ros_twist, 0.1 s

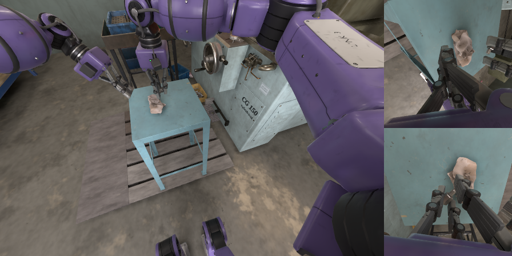R 662 -49 868, -1 0 -100, 26 97 0, 13. L 705 85 859, -26 -52 -81, -6 -83 55, 0. Camera 209 -25 1201, 55 -19 -81, -33 -95 0

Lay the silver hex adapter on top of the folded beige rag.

right_twist: {linear: {x: 0.074, y: 0.120, z: -0.022}, angular: {x: 0.00, y: 0.00, z: 0.00}}
right_gripper: {position: 0.008}
left_twist: {linear: {x: 0.000, y: 0.000, z: 0.000}, angular: {x: 0.00, y: 0.00, z: 0.00}}
left_gripper: {position: 0.000}
